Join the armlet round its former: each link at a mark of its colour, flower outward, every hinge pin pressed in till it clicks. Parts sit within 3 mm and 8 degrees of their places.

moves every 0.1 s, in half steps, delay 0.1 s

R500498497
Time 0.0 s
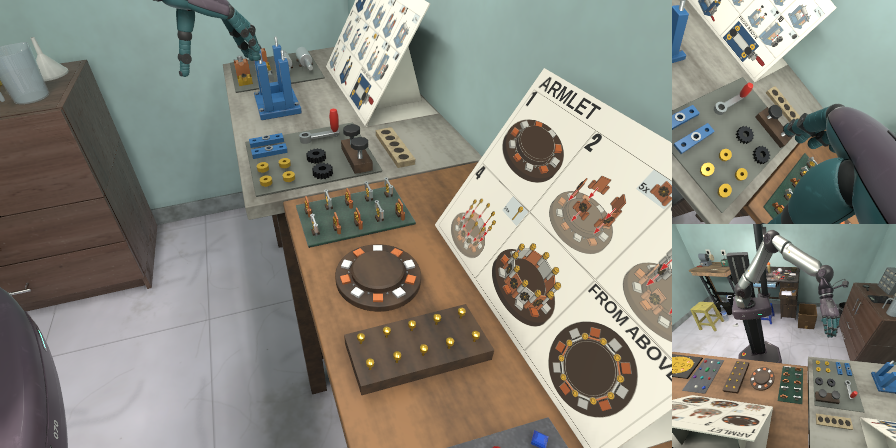C540 R443565440500600500583500556096t515488623i521606624m504606625r487607622l472604602e388491343

hold
Re499498504
R500500497e498492506
Re496486507
Re496480510
Re495474512
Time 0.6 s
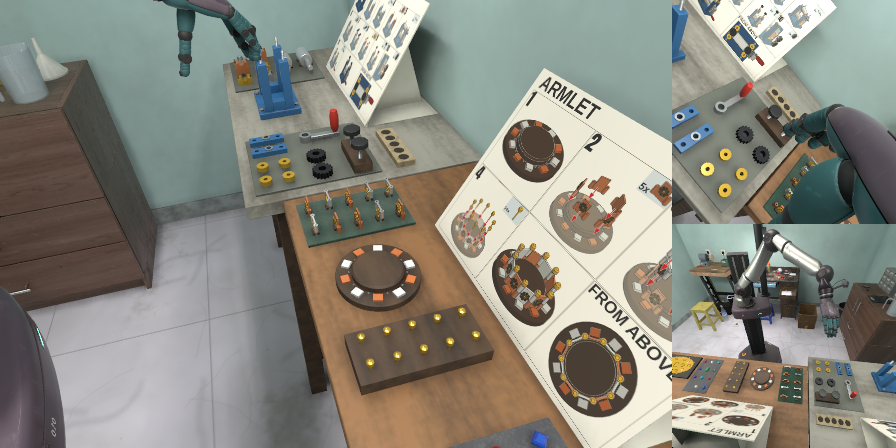C540 R443565440500600500583500556096t515488623i521606624m504606625r487607622l472604602e388489344

Re494470513
Re494468516
R498500496e493466517
Re494464519
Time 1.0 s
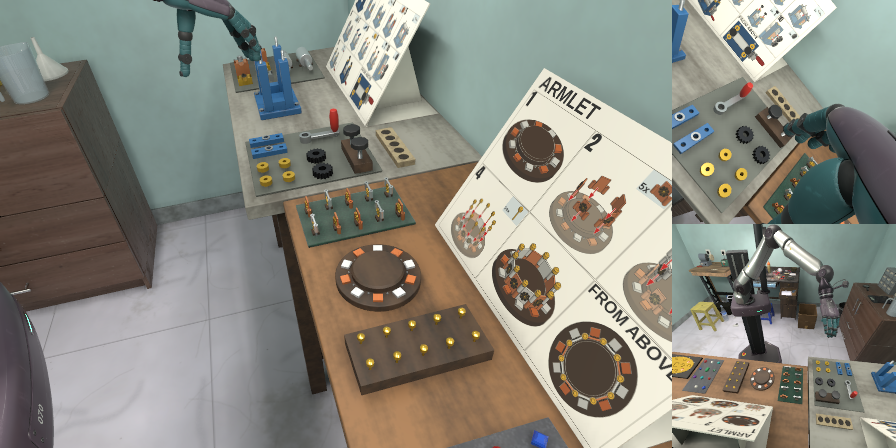C540 R443565440500600500583500556096t515488623i521606624m504606625r487607622l472604602e387484346

Re493464520
Re493464520
Re494466522
Re494468522
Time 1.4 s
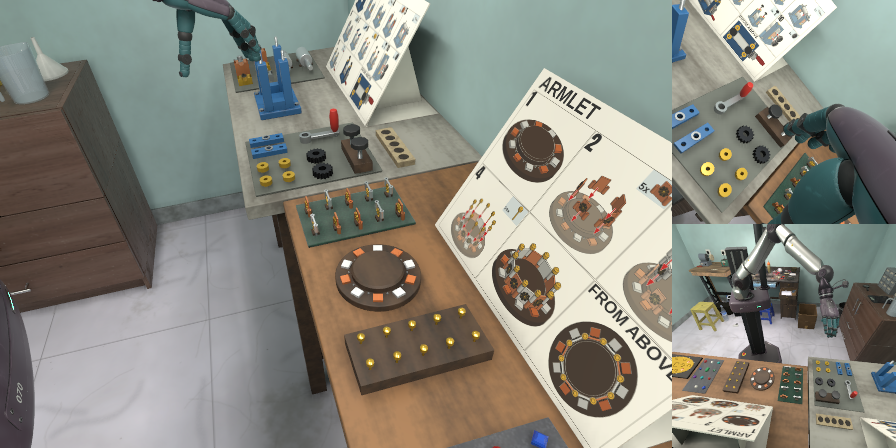C540 R443565440500600500583500556096t515488623i521606624m504606625r487607622l472604602e386478349

Re494468522
R500496497e494472519
R500496497e495476517
Re495480514
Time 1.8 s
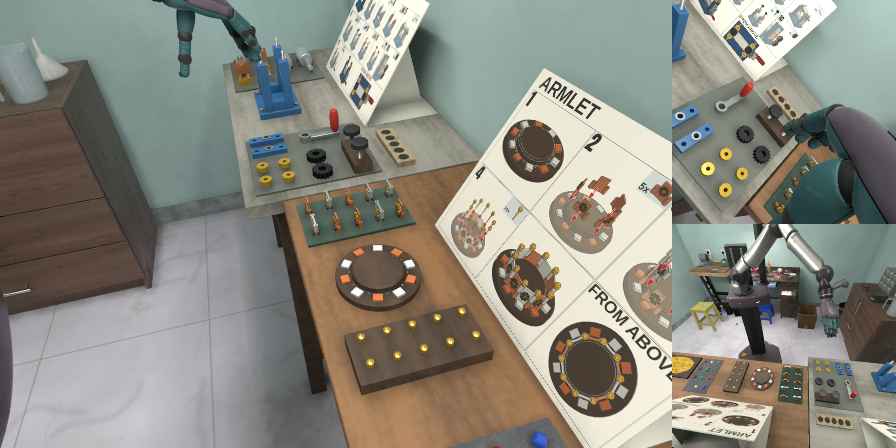C540 R443565440500600500583500556096t515488623i521606624m504606625r487607622l472604602e385473352

Re497484513
hold
R500496497e498492506
hold
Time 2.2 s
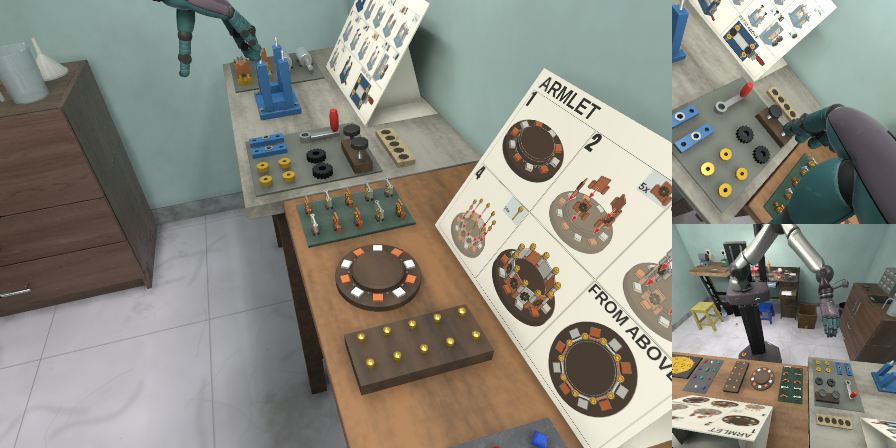C540 R443565440500600500583500556096t515488623i521606624m504606625r487607622l472604602e385471354

hold
hold
hold
B500502499
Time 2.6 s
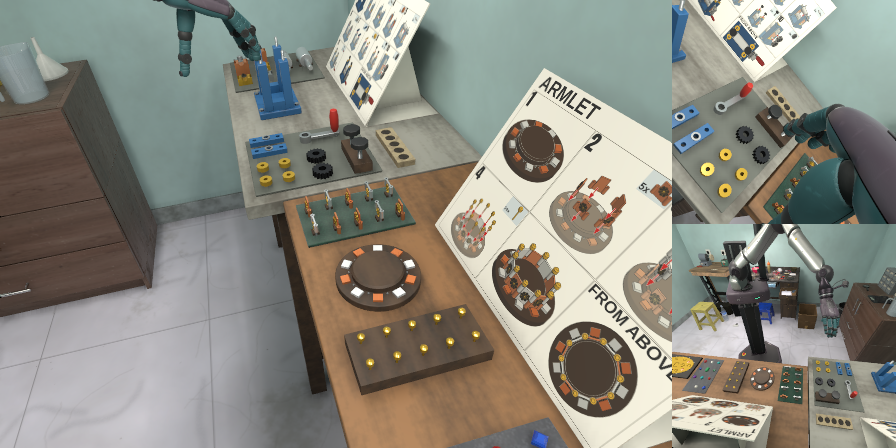C540 R443565440500600500583500556096t515488623i521606624m504606625r487607622l472604602e385470354

B502508494
B505518486
B509529477
B512539470
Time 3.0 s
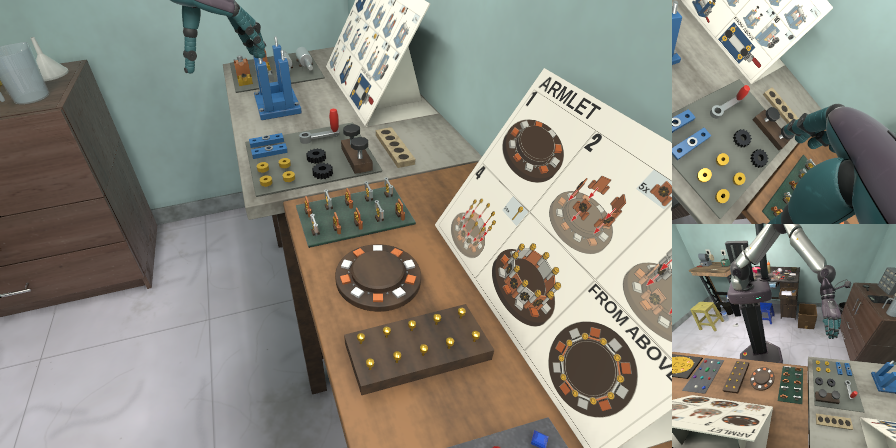C540 R447565445500600500585500553096t515488623i521606624m504606625r487607622l472604602e385471361

B514547464
B516552459
B517555456
B517557455
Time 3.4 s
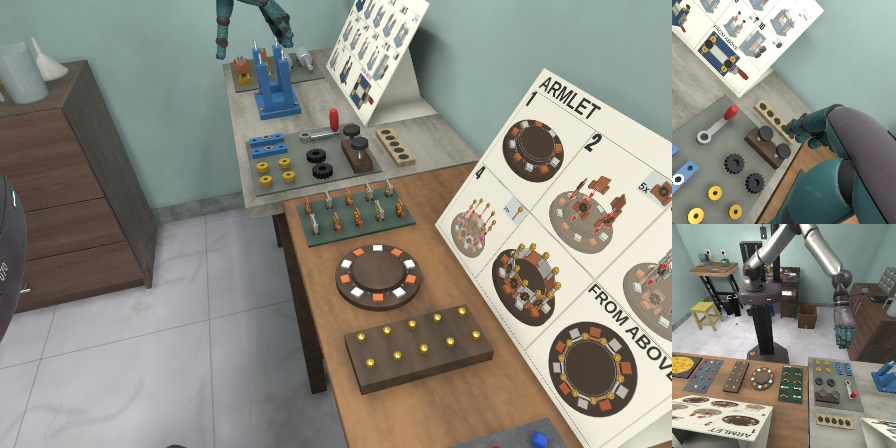C540 R460565460500600500591500542096t515488623i521606624m504606625r487607622l472604602e389471384

B517556456
B517553458
B515548462
B512541467
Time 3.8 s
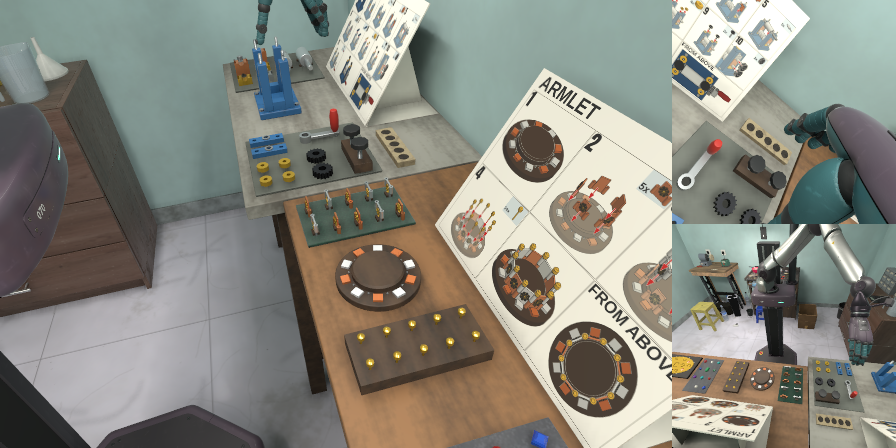C540 R476565473500600500595500530096t515488623i521606624m504606625r487607622l472604602e395470407

B509533474
B506523482
B503512491
hold
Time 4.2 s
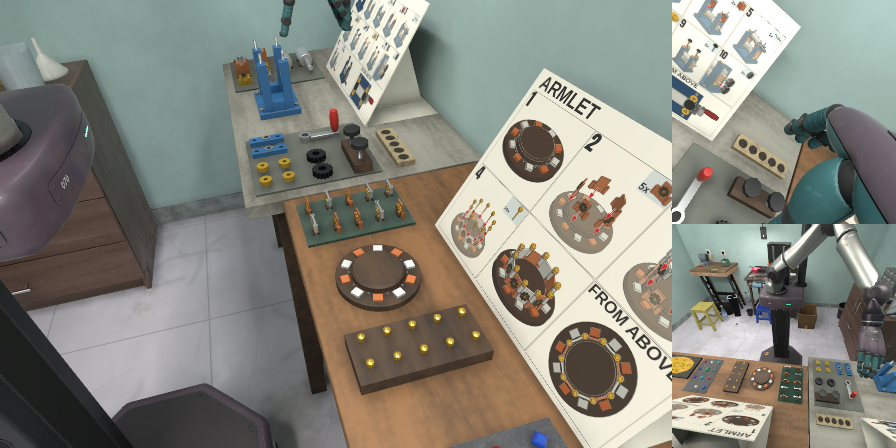C540 R483565479500600500597500525096t515488623i521606624m504606625r487607622l472604602e399470417

hold
hold
hold
hold
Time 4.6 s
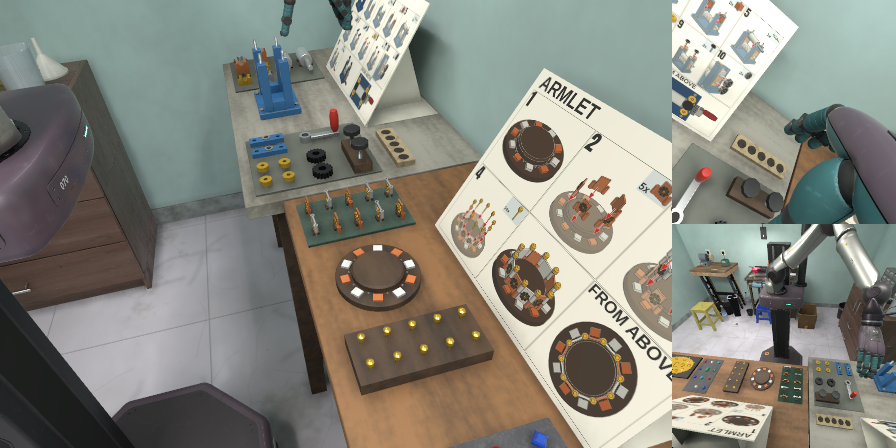C540 R483565478500600500597500525096t515488623i521606624m504606625r487607622l472604602e399470417

hold
hold
hold
Ri499500500m500493500r500499500
Ri497500500m500467494r500480501l501492504
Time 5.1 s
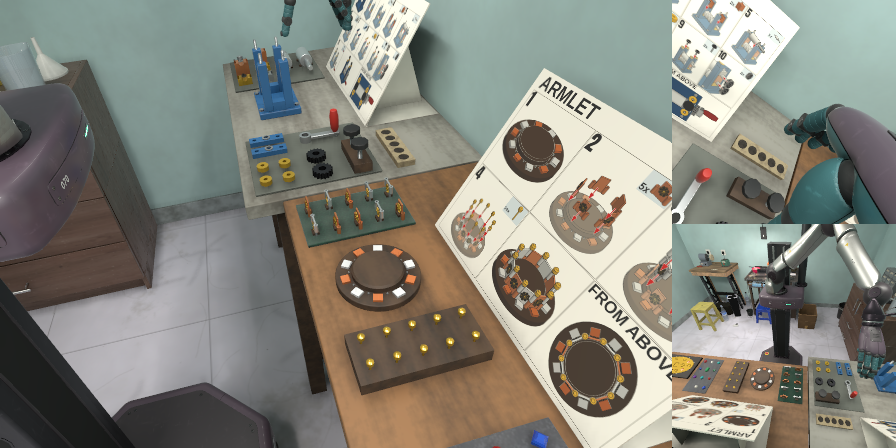C540 R483565479500600500597500525096t515488623i521606624m504604625r487606622l472604602e399470417

Ri495500500m501445473r501448487l503463506
Rm502451457r502439457l507439486
Ri497500500m501475462r502461448l506449460
Rm501493480r502488463l504476457
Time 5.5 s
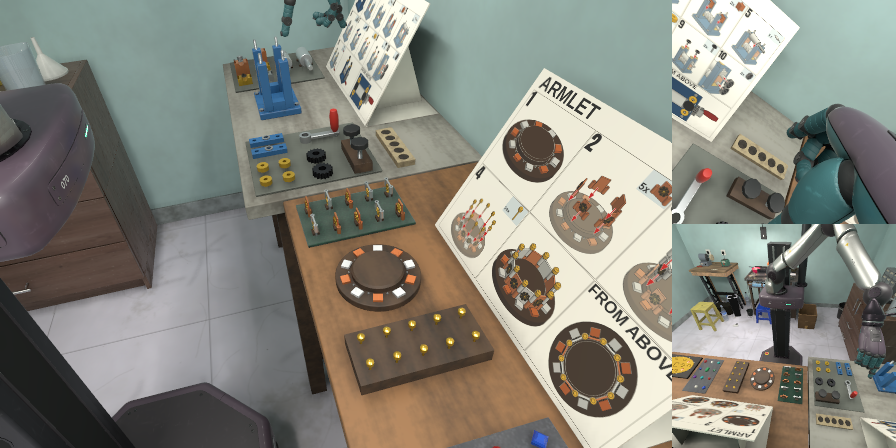C540 R483565479500600500597500525072t515488623i516604624m505545584r489541582l478542588e399470417

Rm501498493r501499489l500497473
Rm500499495r500500498l500501490
Rt500502501i500499501m500500496r500500498l500500496
R499498491r500500496
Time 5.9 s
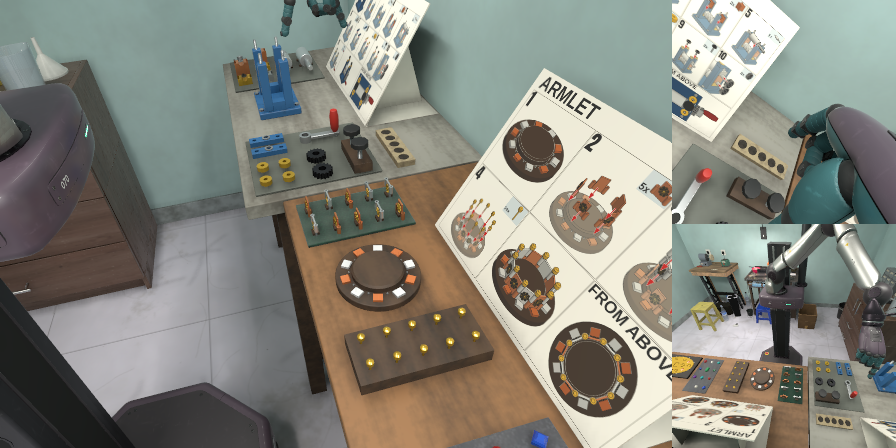C540 R483565479500600500597500525071t515488623i515605624m506543575r490540569l479539561e399470417

R498498478t500505501i500495501l500500499
R500498446500496500500t500507501i500494501
R502498410500494500500t500510503i500492502m500500499r500500499l500501498
R504498372500492500500t500504500i500501499m501500500r500501500l501500500
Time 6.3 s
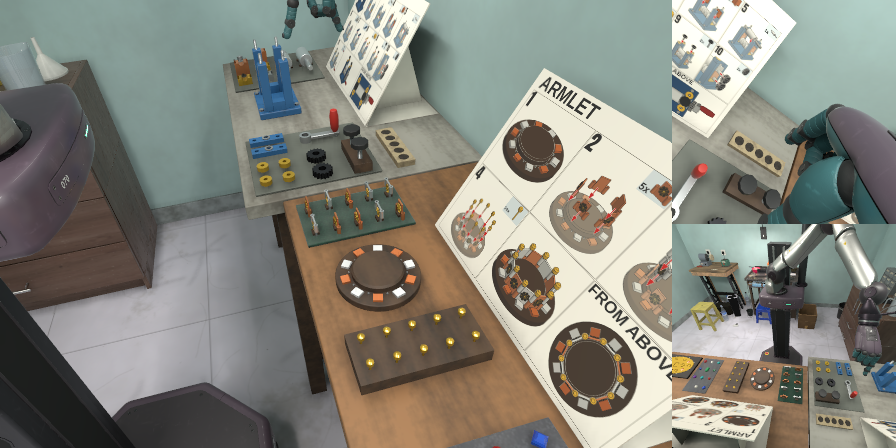C540 R483565472500600500597500526058t515496625i515594627m506544574r490540566l478539559e399467414

R505500347500490500500t500508499i500497498m500500501
R505510332500490500500t500505498r500500501
R505524327500490500500t500508499i500496498
R503554327500490500500t500512500i500491499
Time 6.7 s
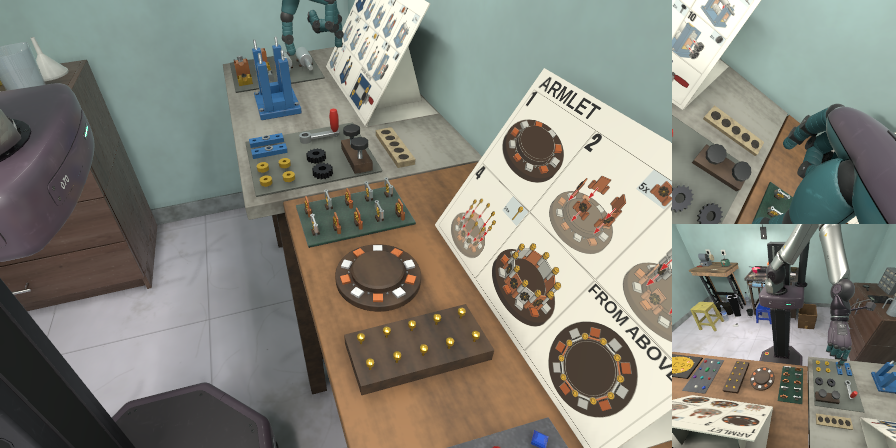C540 R485567447500600500595500531047t515505624i515590625m506544575r490540566l479539560e402456401

R503584327500490500500t500513500i500488500m500500499
R504608325500490500500t500511500i500487500
R503618327500490500500t500509500i500488500
R501612341500490500500t500508500i500488500
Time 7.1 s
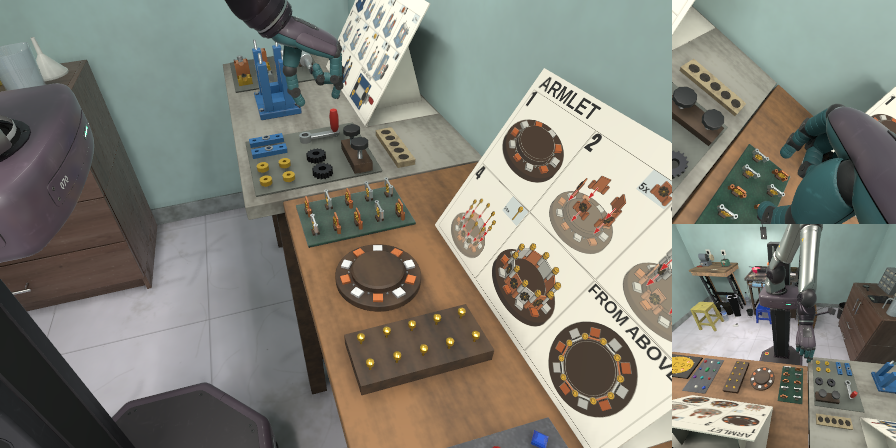C540 R486582419500600500593500537025t515519624i515574625m506544574r490540566l479539560e417455395

R499594362502492501500t500508500i500493500
R497564400502494501500t500504500i500495500e587534492
R497536436t500503500i500497500e552522493
R497514469e523510496
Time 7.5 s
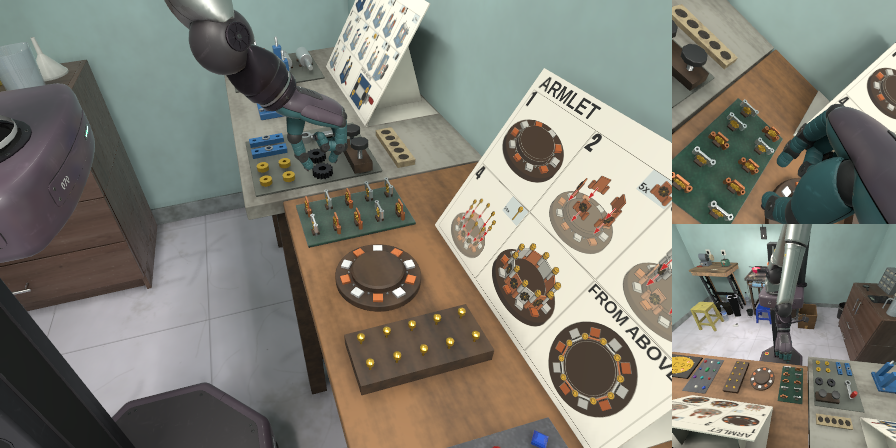C540 R486595401500600500592500540014t515526624i516566626m506543574r490540566l479539560e433460394

Rt501509498i501491498m500500499r500500498l500500498e509504499
R499500493t500503500i500499500m500500501r500500499l499500500
Rt500505499i500495499m500500499l500500499
Rt499498501i499504501m500500501r500500501l500500501
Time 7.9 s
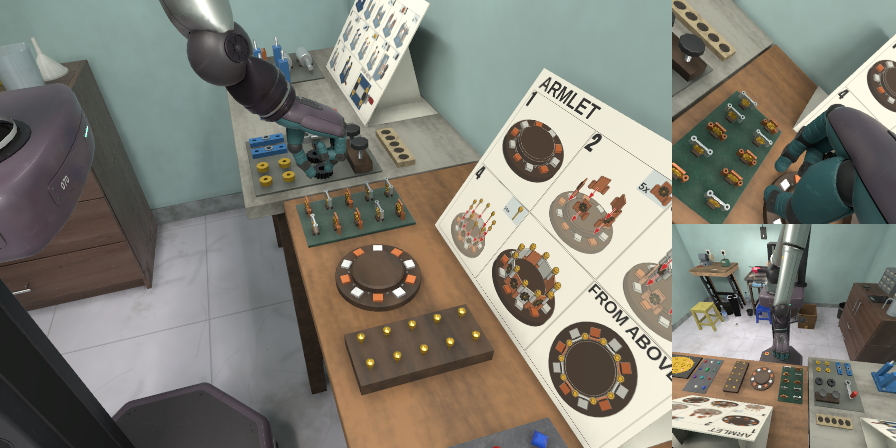C540 R486595399500600500591500540007t516531624i516562625m506543574r490540565l478539559e434461394

hold
hold
hold
R500498496
hold
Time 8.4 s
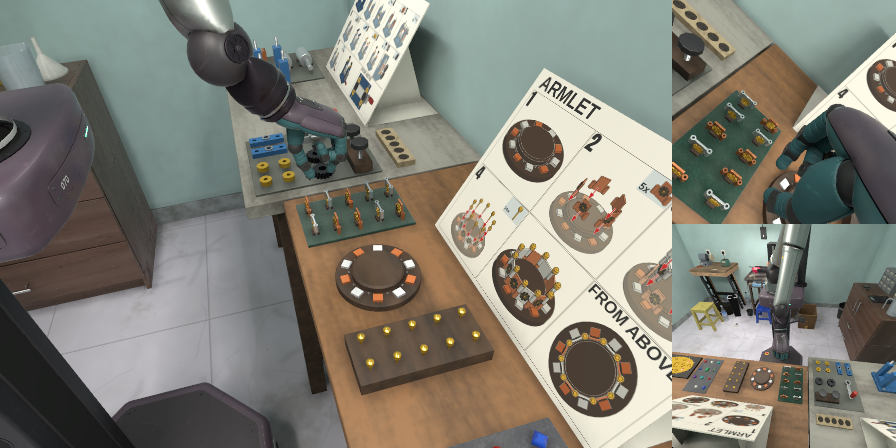C540 R486595399500600500592500540010t515529625i515565626m506543575r490540566l479539560e434461394

R498496495
hold
hold
hold
